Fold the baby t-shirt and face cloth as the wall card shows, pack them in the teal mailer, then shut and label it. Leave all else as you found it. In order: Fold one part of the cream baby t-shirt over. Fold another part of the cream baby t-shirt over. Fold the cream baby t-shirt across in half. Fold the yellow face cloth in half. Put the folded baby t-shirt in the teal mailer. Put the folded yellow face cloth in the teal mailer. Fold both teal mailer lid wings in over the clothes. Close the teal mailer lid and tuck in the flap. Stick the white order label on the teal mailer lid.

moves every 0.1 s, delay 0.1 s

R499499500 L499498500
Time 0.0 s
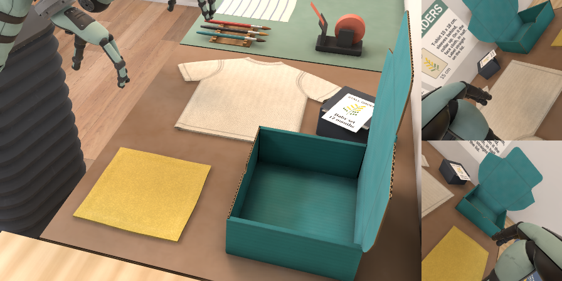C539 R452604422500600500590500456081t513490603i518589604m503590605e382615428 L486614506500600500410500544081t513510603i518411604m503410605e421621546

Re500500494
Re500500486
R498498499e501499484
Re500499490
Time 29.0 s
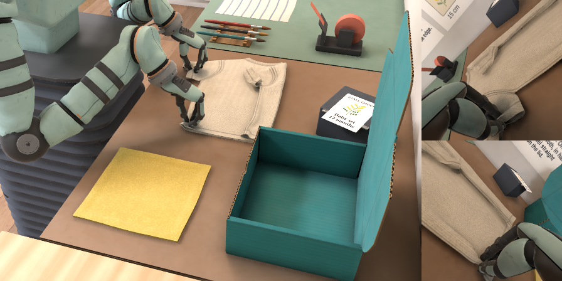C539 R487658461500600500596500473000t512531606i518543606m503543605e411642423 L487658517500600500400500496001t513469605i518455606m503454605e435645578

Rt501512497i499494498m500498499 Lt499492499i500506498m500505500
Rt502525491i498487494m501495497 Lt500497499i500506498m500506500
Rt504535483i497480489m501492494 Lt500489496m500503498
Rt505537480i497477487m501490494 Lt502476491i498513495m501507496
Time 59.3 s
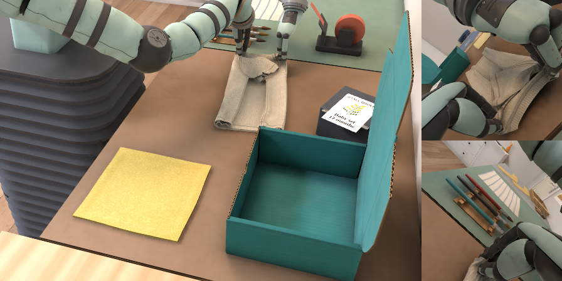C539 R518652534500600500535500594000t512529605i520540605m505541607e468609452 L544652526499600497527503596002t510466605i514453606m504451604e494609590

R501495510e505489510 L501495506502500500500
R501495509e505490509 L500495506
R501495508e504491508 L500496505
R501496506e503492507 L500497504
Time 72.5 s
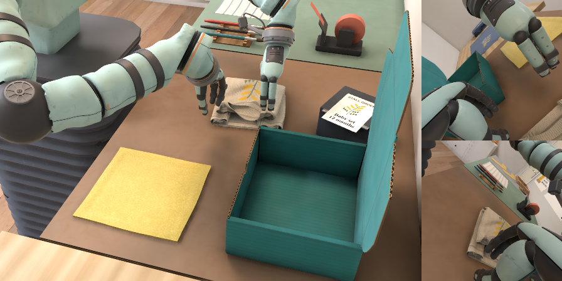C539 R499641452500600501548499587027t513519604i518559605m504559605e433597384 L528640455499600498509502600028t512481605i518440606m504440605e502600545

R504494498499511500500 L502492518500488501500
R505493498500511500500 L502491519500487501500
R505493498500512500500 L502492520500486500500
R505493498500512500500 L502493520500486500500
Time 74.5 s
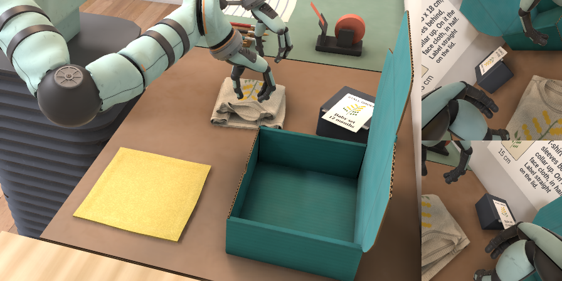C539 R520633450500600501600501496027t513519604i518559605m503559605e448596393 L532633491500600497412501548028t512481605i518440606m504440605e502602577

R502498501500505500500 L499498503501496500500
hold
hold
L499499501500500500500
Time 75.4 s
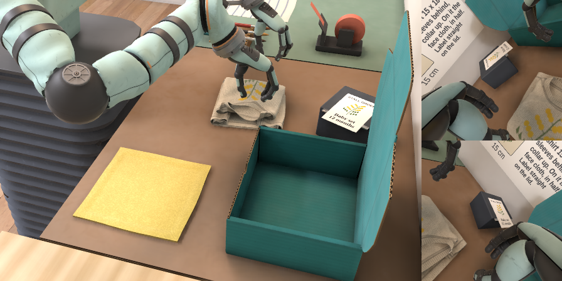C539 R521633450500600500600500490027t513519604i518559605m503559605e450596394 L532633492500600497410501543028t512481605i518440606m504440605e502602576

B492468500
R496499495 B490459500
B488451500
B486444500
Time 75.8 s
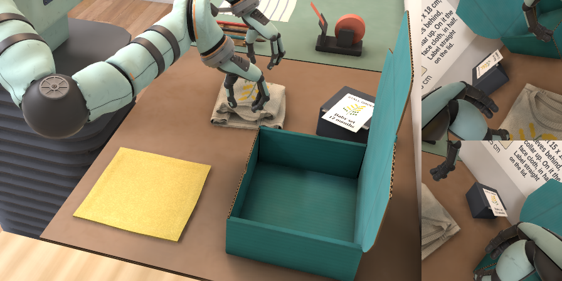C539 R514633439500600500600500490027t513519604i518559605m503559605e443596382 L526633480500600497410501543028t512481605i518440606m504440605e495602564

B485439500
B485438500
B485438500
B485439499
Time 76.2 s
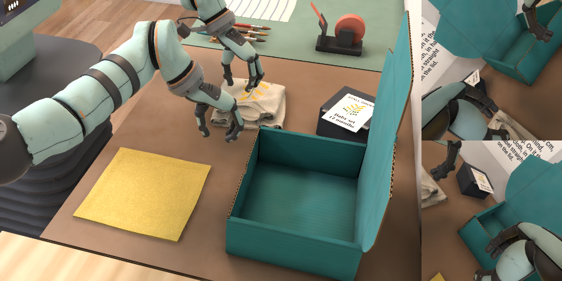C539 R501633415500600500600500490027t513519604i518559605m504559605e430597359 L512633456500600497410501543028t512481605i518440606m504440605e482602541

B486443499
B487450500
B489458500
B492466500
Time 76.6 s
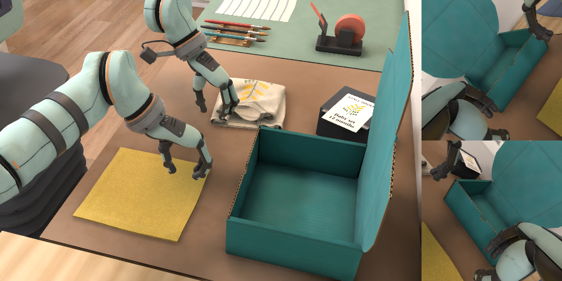C539 R489633394500600501600500490027t513519604i518559605m503559605e417597337 L500633435500600498410501543028t512481605i518440606m504440605e469602518

B494476500
B497487500
hold
hold
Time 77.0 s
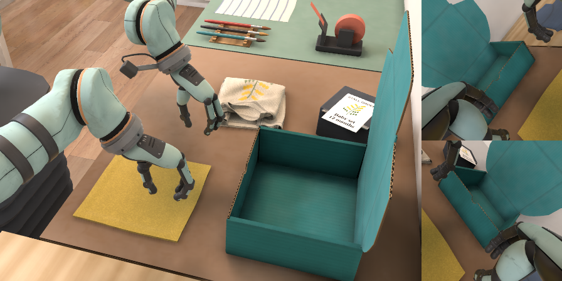C539 R482633381500600501600500490027t513519604i518559605m503559605e412597327 L493633423500600498410501543028t512481605i518440606m504440605e464602509

hold
hold
hold
hold
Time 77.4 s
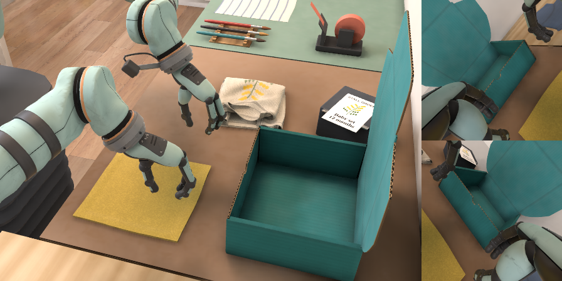C539 R483633383500600500600500490027t513519604i518559605m503559605e411597327 L494633424500600497410501543028t512481605i518440606m504440605e464602508

hold
hold
R500505502 L500505501
R500511501 L499511500
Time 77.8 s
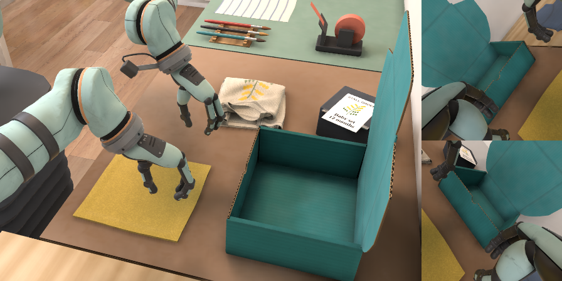C539 R482633382500600501600500490027t513519604i518559605m503559605e411597327 L494633424500600498410501543028t512481605i518440606m504440605e464602508

R500516501 L499516499501500500500
R500519501 L499520499
R500521502 L500521499501500499500
R500522502 L500521499
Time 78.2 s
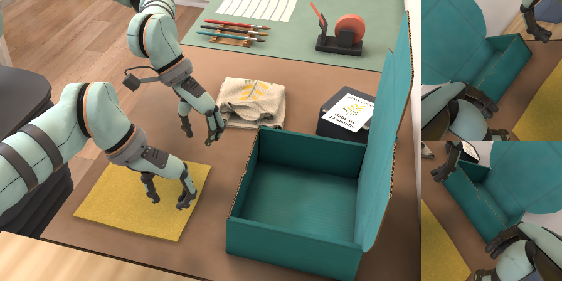C539 R483640383500600501600500490027t513519604i518559605m504559605e410601328 L494641423499600499410500543028t512481605i518440606m504440605e462606508

R501521501 L500521499
R500520501 L500520499
R500516501i500501500 L499517499501500500500
R499513501 L499513500
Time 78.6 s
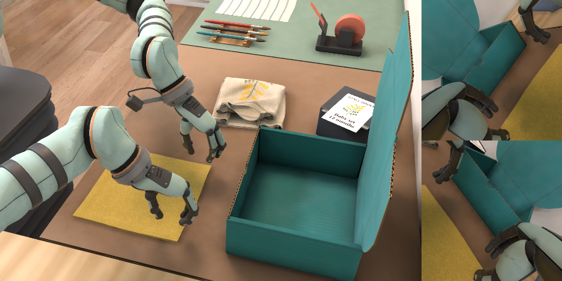C539 R483651383500600501600500490027t513519604i518559605m503559605e409606330 L495651423500600499410500543028t512481605i518440606m504440605e459610507

R499510501 L499510500
R499508500499500499500 L499507500
R499506500 L499506501
R499505500500500500500 L499505501
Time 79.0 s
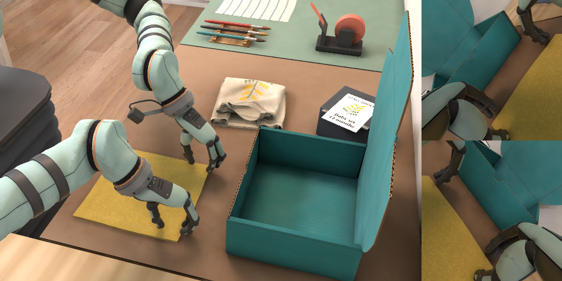C539 R484656383500600500600500490028t513519604i518560605m503559605e408608331 L495656422500600500410500543028t512481605i518440606m504440605e458612506

R499504501 L499503500
R499502501 L499502500
R499502500
hold
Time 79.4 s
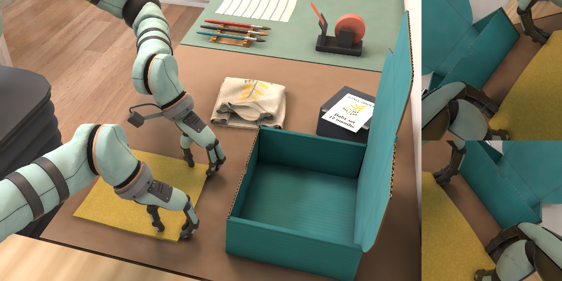C539 R483658383500600500600500490027t512520604i518560605m503559605e408609332 L494658422500600500410500543028t512481605i518440606m504440605e458613506

Ri500499500 L500502500t501500500i500500499
Rt500498501
Rt500501500i500498500m500497500 Lt501497500i500504500m500503500
Rt500504500i500496500m500495500 L499501501t501495500m500505500
R498502500i500496500m500495500 L498501501m500505500
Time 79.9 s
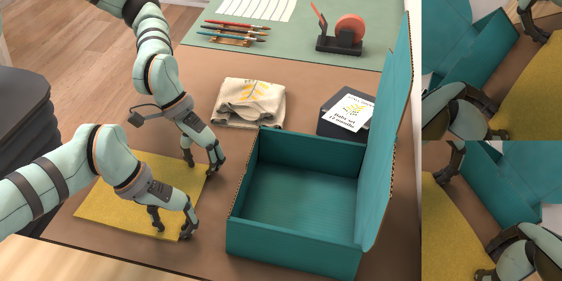C539 R483658383500600500600500490026t512520604i518559605m504559605e408609332 L494658423500600500410500543028t512481604i518441605m504441605e458613506

R497502500i500496500m500495500 L498501501t500495500i500505500m500505500
R497502500t500504500i500496500m500495500 L497502502t501495500i500505500m500505500
R497502500t500504500i500496500m500495500 L497502502t501495500i500506500m500505500
R497502500i500495500m500495500 L497501502t501496500i500506500m500506500
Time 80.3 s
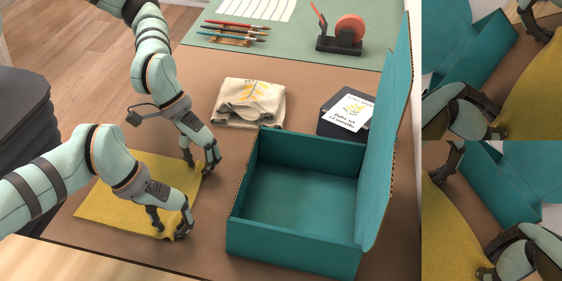C539 R482658383500600500600500490016t512524604i518554605m504552605e407609332 L493658423500600500410500543016t512476604i518447606m504448606e457613506

R497501500t500503500i500495500m500494500 Lt501495500i500506500m500506500
Rt501503501i500495500m500494500 L498502501t500495500i500506500m500506500
R498501500t501503501i500495500m500494500 L497502501t500495500i500506500m500506500
Rt501504500i500494500m500493499 Lt501494500i500507499m500506499
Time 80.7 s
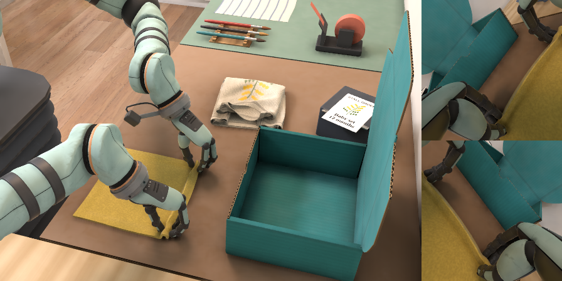C539 R482658384500600500600500490009t512527605i518549606m503547607e407610331 L493658423500600500410500543006t512473605i518454606m504454606e457614507

R498502500t500506500i500493500m500492499 L498502501t501494500i500507498m500507499
Rt500502500i500492499m500497498 Lt501495499i500504499m500503499
Rt500502499i499491497 Lt502488496i499509497m500505497
Rt500508498i499493498m501493497 Lt502481493i498514495m501508496
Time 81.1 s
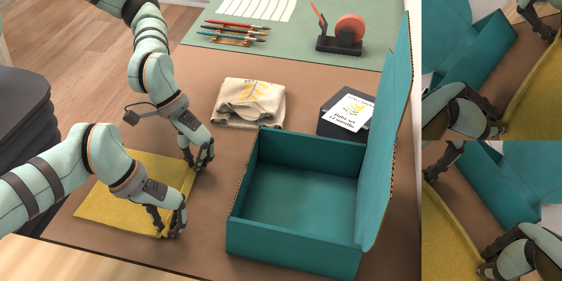C539 R482657384500600500600500490006t513528605i519545606m503546607e407610331 L492658423500600500410500543001t512471605i518457606m503457606e457614507

Rt501514496i499492497m501490496 Lt503479492i498515494m501509496
Rt502520493i499489495m501488495
Rt502522492i498487494m501488494 Lt502479492
hold
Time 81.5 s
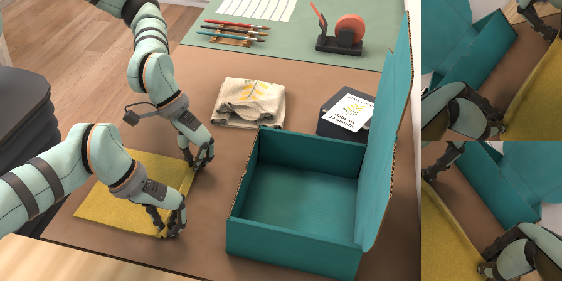C539 R481658384500600500600500490001t514530605i520542606m503544607e407610331 L492658423500600500410500543000t513470605i518459605m504459606e457614507

Ri495488495
hold
Ri494489495
Ri496488494m500491495
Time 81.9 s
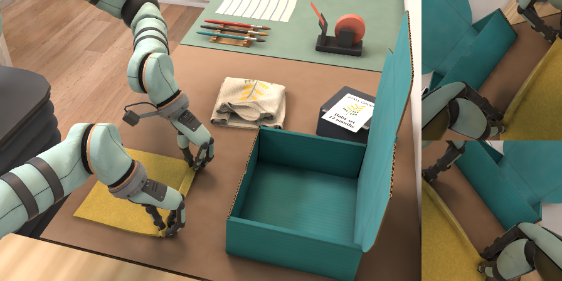C539 R481658384500600500600500490000t513530605i520542606m505542606e407610331 L492658423500600500410500543000t512470605i518459605m504459606e457614507

R498500499 L499500501
R496497499499500499500i500487494 L497497502500500499500
R495493500m498491496 L495493502499499498500
R493489501500500498500 L493489503499499498500
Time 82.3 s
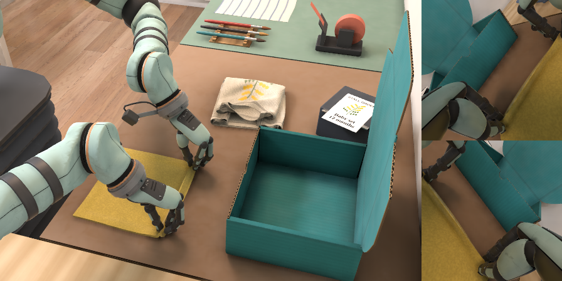C539 R481657384501600500600499490000t511529605i515542605m507541606e406610331 L492657424501600500410501543000t512470605i518459605m504459606e457614508

R492487502500500497500 L492487504499500498500e502496505
R491486502499500497500 L492486503499500498500
R491487502499500498500e498495495 L492487503499500498500
R491489502500500498500 L491488503499500497500
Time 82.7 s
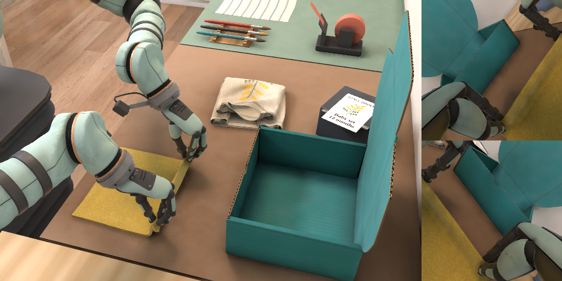C539 R478652385505600499599495490000t511529605i514542605m506541606e405609329 L489652425504600498410504543000t512470605i518459605m504459606e457613510

R491489502500500497500 L490489504499500497500
R489490503499500496500 L489490504498500497500
R487490504499501496500 L488491504498500496500
R486491504499501496500 L487491505498499496500
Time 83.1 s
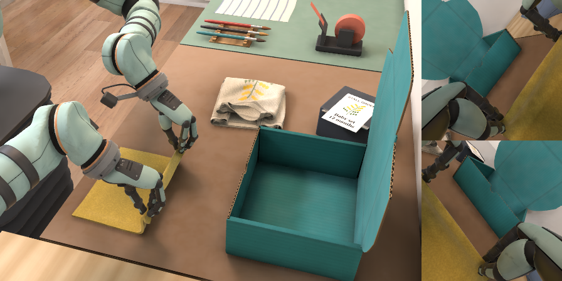C539 R474648386510600499599490490000t511529605i514542605m506541606e403609327 L484648426509600495410510542000t512470605i518459605m504459606e456614512

R485492504499501495500 L486491505498498496500
R485492504499501494500 L484493505498498495500
R484494504500501495500 L484494505498499495500
R485496505500501495500 L485495505498499495500
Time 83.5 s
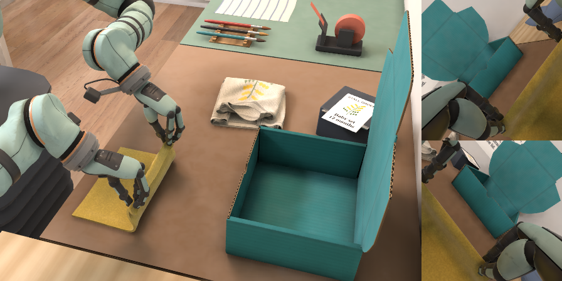C539 R467644387518598498598482488000t511529605i514542605m506541606e399611327 L478644427516598492410518540000t512470605i518459605m504459606e453617514

R485498505499501495500 L486497505498499495500e494505504
R485499504499501495500 L486500505498499495500e494505504
R486501504499501495500 L486502504498499495500
R486503504499501494500e491506501 L485503504498499495500
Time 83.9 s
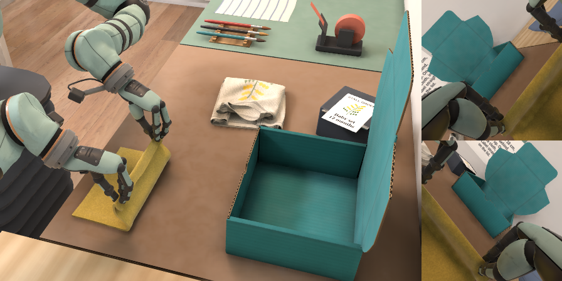C539 R461644389525597497596474487000t511529605i514542605m506541606e394615327 L472644429524597489411526538000t512470605i518459605m504459606e449620516

R486503504499501494500 L486503505498499495500
R486505504499500495500 L487505505498500495500
R487505504499500495500 L487505504498500495500
R488505503499500496500 L488505504499499496500
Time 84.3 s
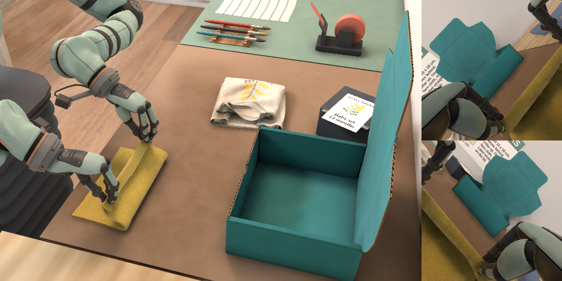C539 R456646391533594495593466486000t511529605i514542605m506541606e390618327 L467646431531594487413534536000t512470605i518459605m504459606e445623518

R489506503499500496500 L490506503499500497500
R490506502499500496500 L491506503498500496500
R491507503499500496500 L491506503498500496500
R492507503499500496500 L491507503499500497500
